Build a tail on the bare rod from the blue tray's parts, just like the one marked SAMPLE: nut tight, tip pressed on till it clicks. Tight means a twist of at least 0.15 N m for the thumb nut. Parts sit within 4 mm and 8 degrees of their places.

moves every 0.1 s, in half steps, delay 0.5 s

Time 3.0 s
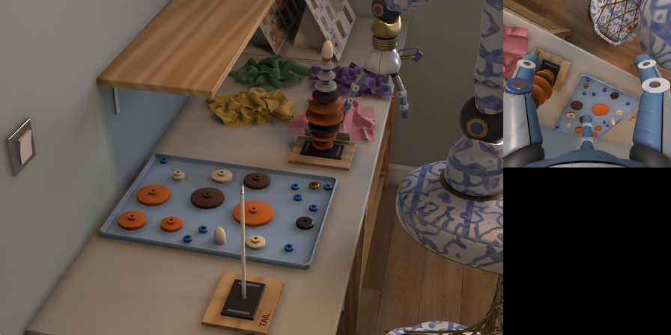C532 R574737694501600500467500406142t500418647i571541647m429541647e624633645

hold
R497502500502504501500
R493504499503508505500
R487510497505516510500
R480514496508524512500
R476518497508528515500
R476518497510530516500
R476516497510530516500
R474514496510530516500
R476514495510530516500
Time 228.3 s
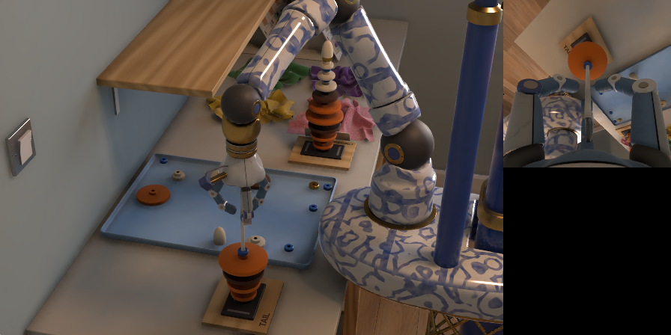C532 R490738579499600499482500598028t500478632i519510632m481511632e538647638

R499422502e523488501
R499416502e523488499
R499418504e521490497
R498438520e520494504
R500462540e522496517
R501488559e526500531
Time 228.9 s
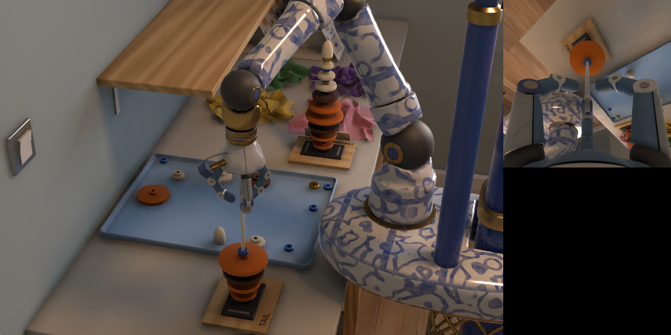C532 R489729579499600499482501598028t500478632i519511632m481511632e541645638

R503506572e527504542
R503522575e524508545
R505536571e521510543
R504548568e517512541
R503554566e513514540
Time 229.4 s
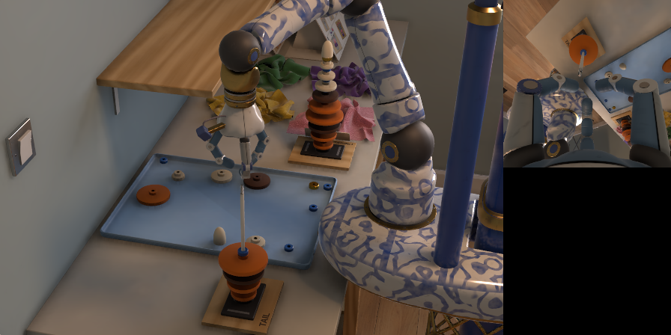C532 R489713585499600499481501598028t500478632i519511632m481511632e547643640

R504558565e512516537
R506560563e514518536
R508560560e514516536
R508560560502500501500e512516535
R508564560e509518532
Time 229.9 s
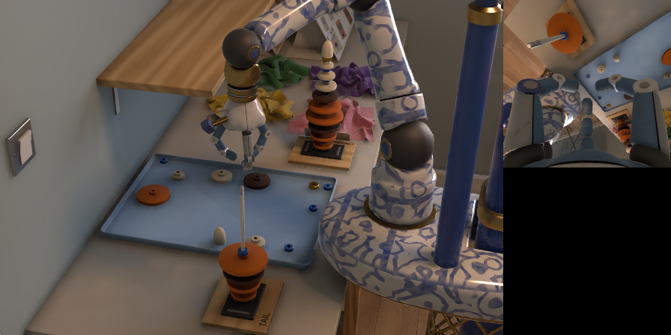C532 R490722604499600499482501598028t500478632i519511632m481511632e553645651

R505566561e508520531
R503562561e503522530
R500560561e502522528
R501560559e502524528
R502558558e502524528
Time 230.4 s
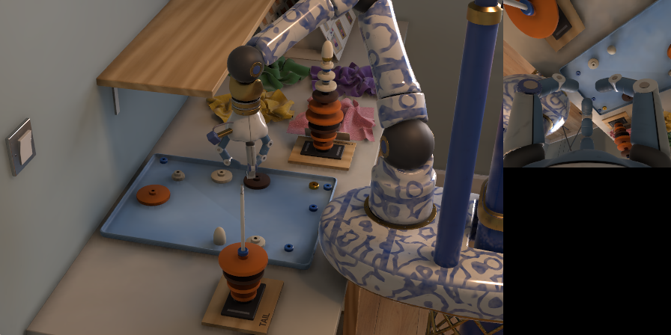C532 R492740622499600499482500598028t500478632i519511632m481511632e557650663

R504548546
R505534534
R501518517
hold
R500500500
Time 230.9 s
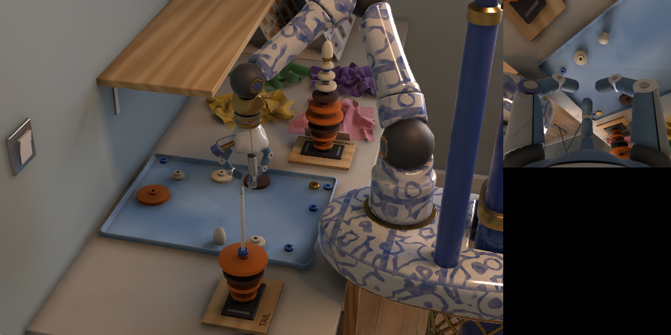C532 R492756637499600499481501598028t500478632i519511632m481511632e558657671

hold
hold
R500500500
R502504504498498499500e498516517
R503512508500494497500e498534533
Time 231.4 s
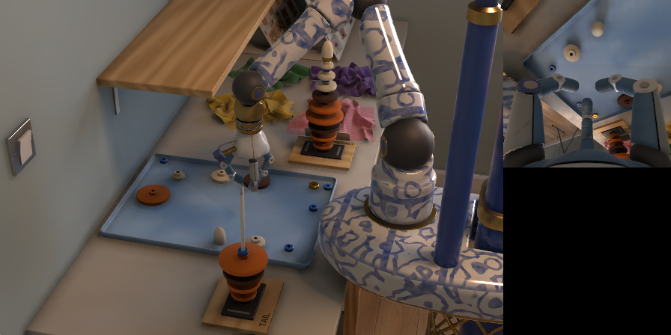C532 R493761642499600500481500598028t500478632i519511632m481511632e558659673

R502518513498492496500e496552544
R501524514498492496500e495566551
R500530521500492497500e495582560
R499536526500490497500e497598561
R496540526500492500500e498614560
R493544526e501626554
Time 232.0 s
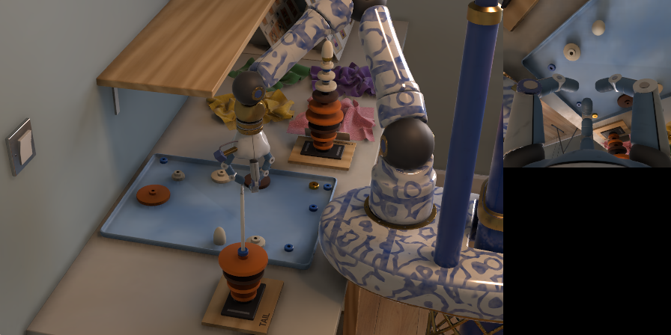C532 R493762643500600499480501598028t500478632i519511632m481511632e558662676

R490546526503498503500e501632544
R490548526503500503500e506636532
R490548523502504504500e507632519
R493546520502508504500
R495542517503510503500e508612499
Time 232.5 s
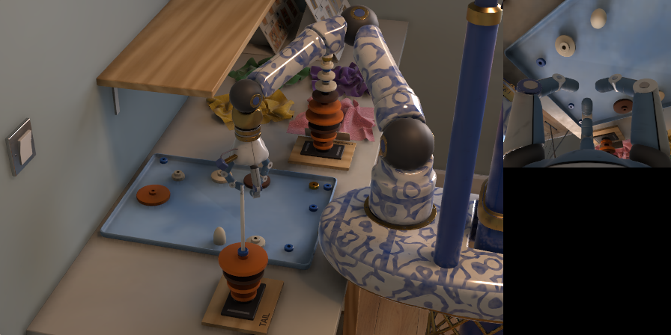C532 R493772649502600498472503596028t500478632i519511632m481511632e557692694

R498538514503510503500e507624492
R498532511502510501500e505600488
R499524507503508500500e502558489
R500514503e501534493
R502506501e501516496
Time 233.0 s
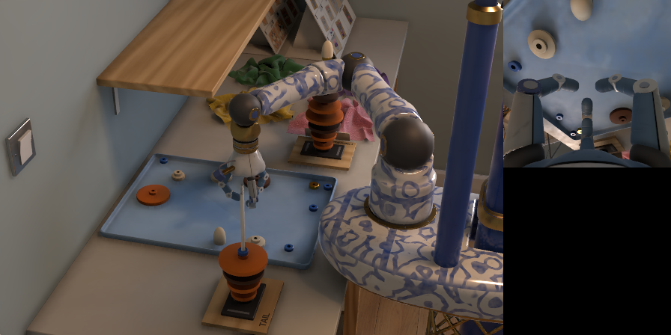C532 R490783655500600498474502597028t500478632i519511632m481511632e558716699

hold
hold
hold
R488502505e492482503
R472506510500502500500e482462505
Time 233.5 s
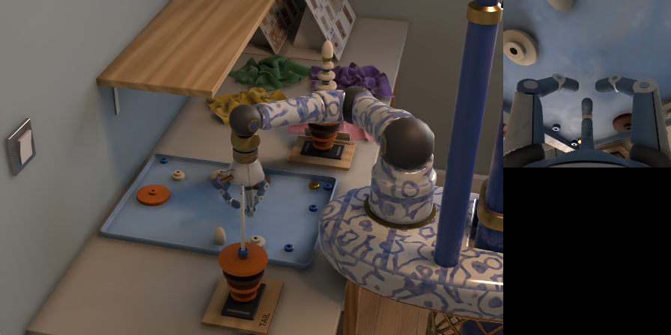C532 R490790657499600499481501598028t500478632i519511632m481511632e560738697

R456510517e470448503
R442512521e460458497
R434510527e455480490
R432506529e454494486
R432502529499500502500e455496485
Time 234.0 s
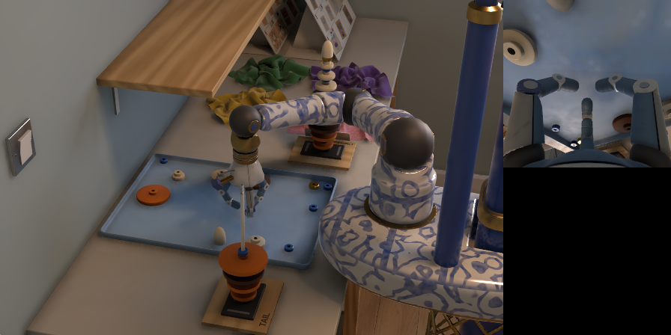C532 R489791658499600500481500598028t500478632i519511632m481511632e559738697

R434500530e456496483
R431500530e452496479
R431500527e449496476
R443500522e459496480
R461498517e472496486
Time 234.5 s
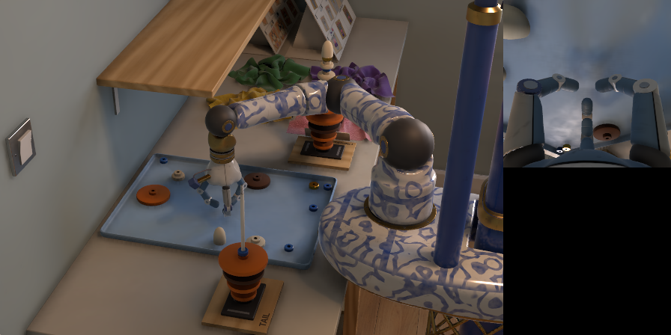C532 R475793664500600500482500598028t500478632i519511632m481511632e549730695

R481498510
R493500502
hold
hold
hold
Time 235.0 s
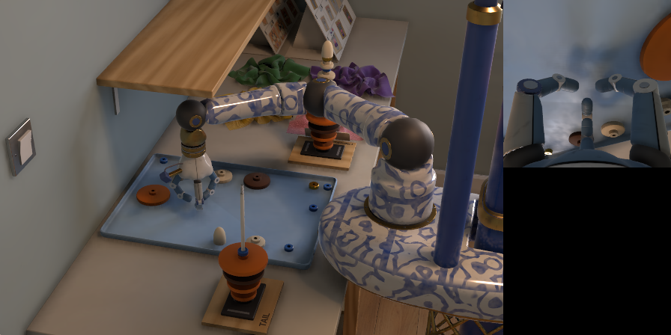C532 R458794670500600499482501598028t500478632i519511632m481511632e537728690

Re501528496
Re499554489
Re498566485
Re496564480
Re495548482
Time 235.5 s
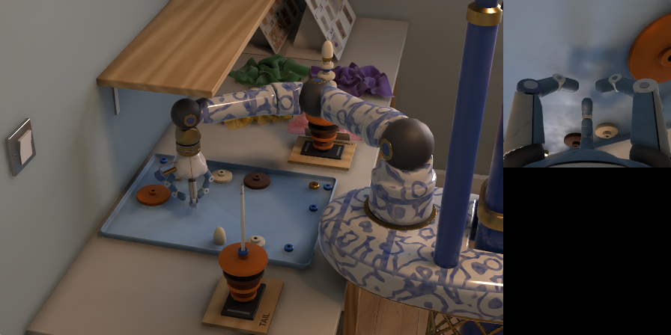C532 R455793671499600499482501598028t500478632i519511632m481511632e535728689

hold
hold
hold
R489498504
R476494509e481476497
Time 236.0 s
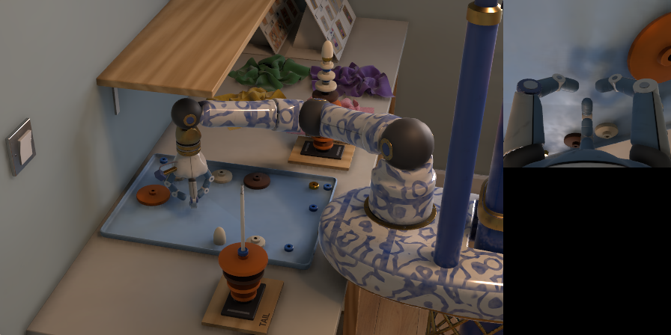C532 R455793672499600499482501598028t500478632i519511632m481511632e535740686

R463488518e470454495
R453484523503500500500e463438491
R446488522e456438483
R446494519e454454476
R454496519
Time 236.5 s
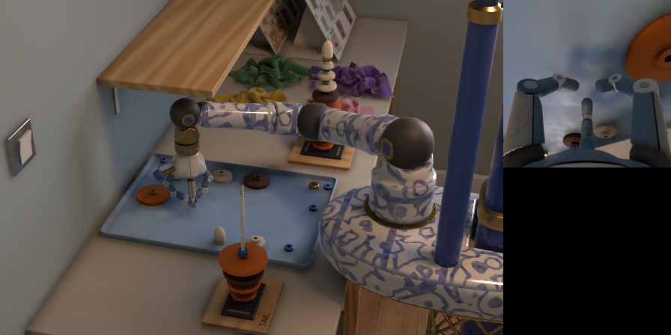C532 R453793672499600499482501598028t500478632i519511632m481511632e533741684

R467496514
R483496507
hold
R500500500
hold
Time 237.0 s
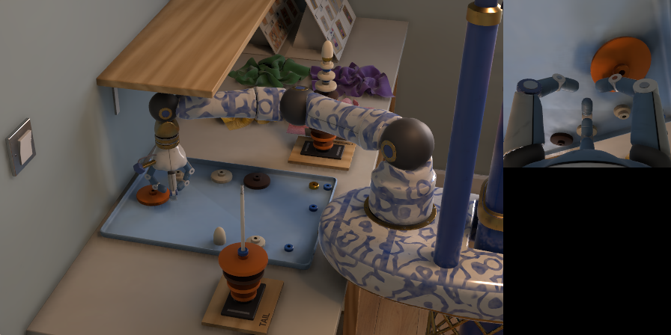C532 R441791677500600500482500598028t500478632i519511632m481511632e524729681

R499500502
R492500503
R485502505
R474504509499498502500
R466504515
R468504512
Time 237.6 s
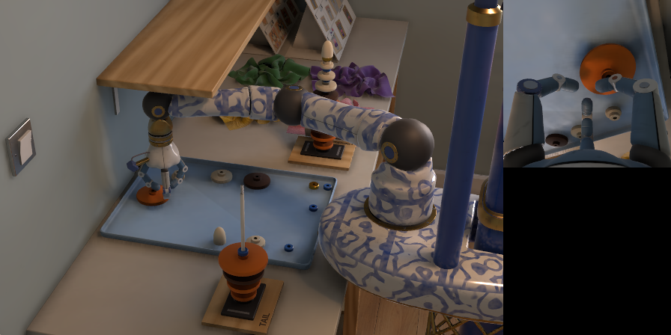C532 R438791679500600500482500598028t500478632i519511632m481511632e520728678

R476502509
hold
R496500502
hold
hold
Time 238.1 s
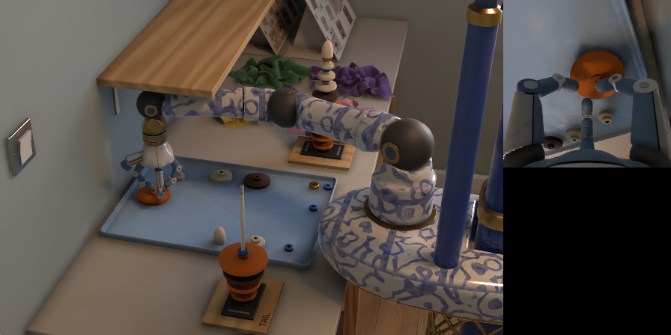C532 R433791681499600499481501598028t500478632i519511632m481511632e515726673

hold
R501502498
R500504497
R500506497
R500506500
R502506501
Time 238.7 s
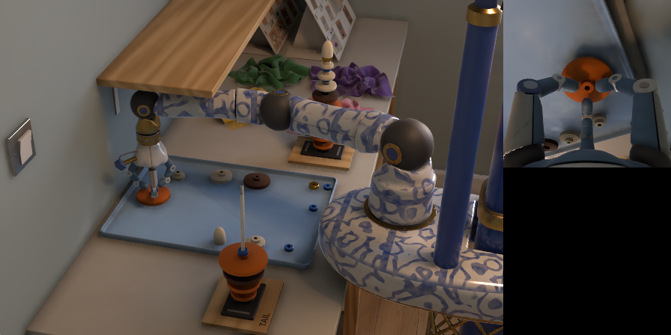C532 R430792682499600499481500598028t500478632i519511632m481511632e511726669

R500506500
R500508500
R500508500
R500506500
R501506498
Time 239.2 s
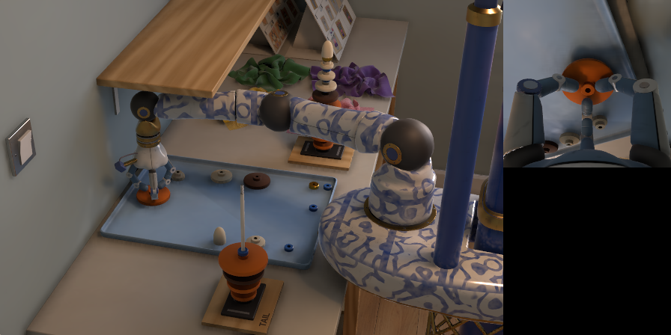C532 R430793682499600499481500598028t500478632i519511632m481511632e511727669

R500500500
Rt500499501i501501501m499500501
hold
hold
hold
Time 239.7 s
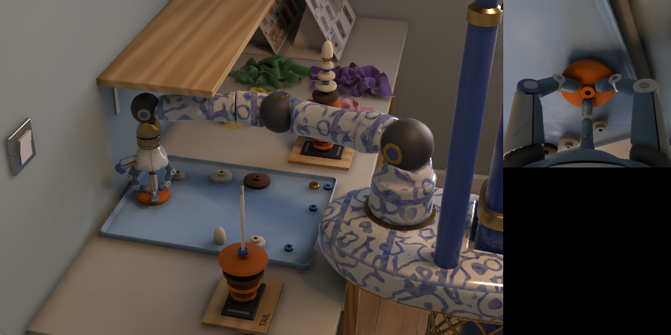C532 R430795681499600499481500598028t500478632i519511632m481511632e511727668

hold
Rt500502500i499499500m502499500
R501500498t500505500i496498500m504498500
hold
Rt500504500i496498500m504498500
R500502500t500503500i496497500m504498500
Rt500503500i501500500m500500501
Rt500504500m499501500
Rt500501499i497498498m503498498
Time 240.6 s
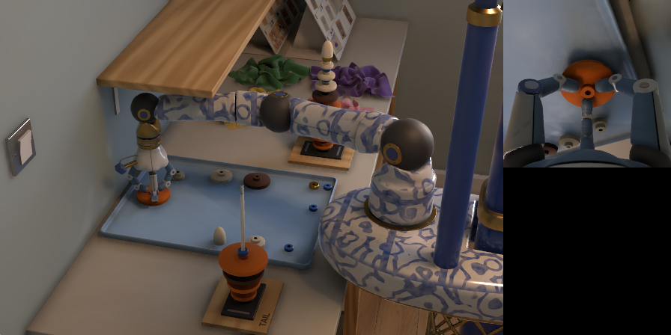C532 R430794681499600499481500598025t500480632i518511632m482510632e511727669

Rt500502498i492496496m507496496
R500500500t500504496i489494493m510494493
R500494500i490495494m509495494
R500490500m509496495
R508490497i491496495
R518494492
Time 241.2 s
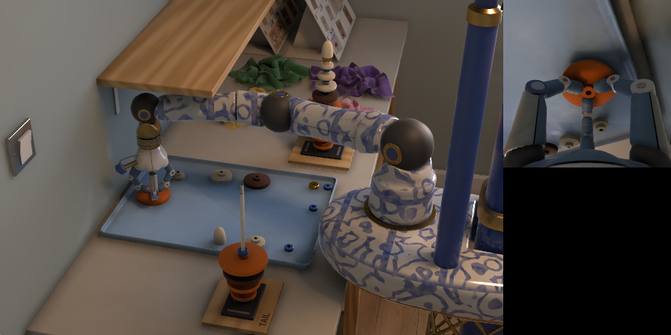C532 R430794681499600500481500598019t500485633i517510632m484509632e511727669

R534496485
R548498478
R558498476e559514551
R562500475
R558500476
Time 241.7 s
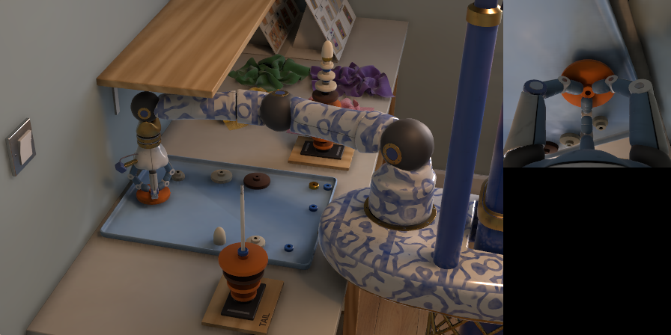C532 R430793681499600500481500598016t500485631i515508632m486508632e512726670

R548498481
R529498491
hold
hold
hold
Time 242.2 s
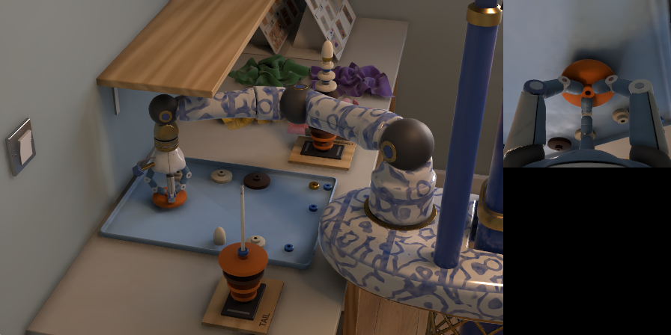C532 R444793675498600500481499598016t500485631i515508632m486508632e527729684

R512500495
R528500490e524510513
R547498483e535514520
R557500478e546512524
R564500476e550508525
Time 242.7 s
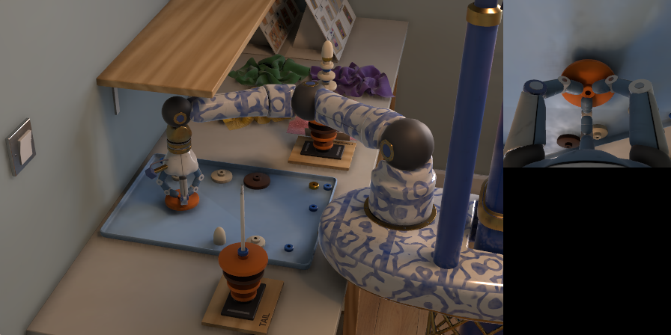C532 R449793673499600500481500598016t500485631i515508632m486507632e530729686

R565498474498502499500e547506522
R564500476e545508518
R559500478
R548500481e532488515
R534502485e521476513
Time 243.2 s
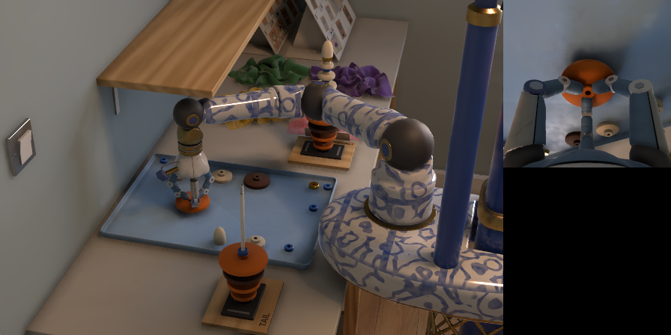C532 R458793670498600500481500598016t500485631i515508632m486507632e537731690

R518500492e510478506
R507498498
hold
R500500500498500499500
hold
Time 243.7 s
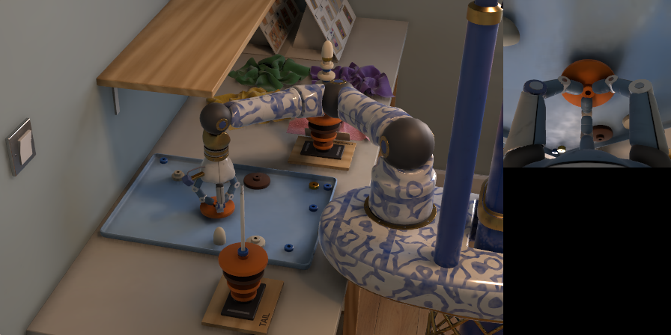C532 R473793664498600500482500598016t500485631i515508632m486507632e549731695

R501498498t500505497i490495494m510497494
R514498493i489495494m511496494
R530494487
R550484477e529496509
R562472469501498498500e535492512
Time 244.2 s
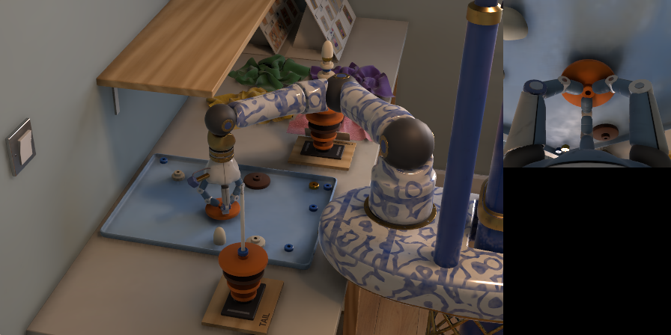C532 R476793663499600499482501598016t500485631i515508632m486507632e550728696

R560458465e530484511
R551446463e520476507
R539436462e509468505
R530428460
R518422458
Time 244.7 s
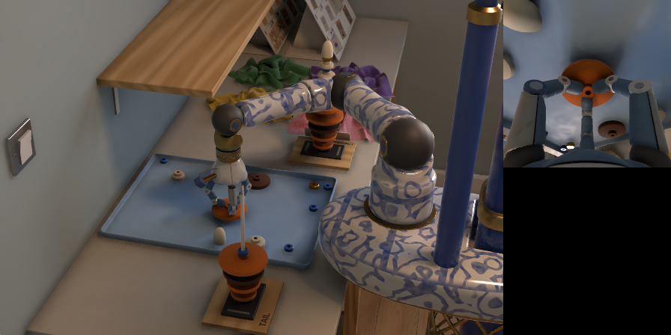C532 R481791661499600499482501598016t500485632i515508632m486508632e554728697

R509418457498500499500e480420493
R503422454e474424488
R501424450e469440484
R499426449e470434479
R498426451e474418475
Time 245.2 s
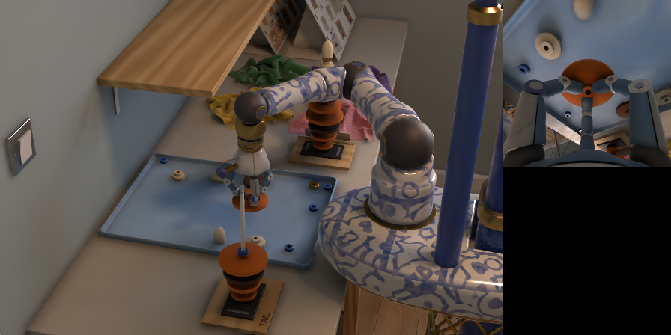C532 R494775650499600500481500598016t500485632i515508632m487508632e557718699

R495426448e471426472
R494428447e464444468
R492428442e461454466
R492430442e463448460
R492432440e478428452
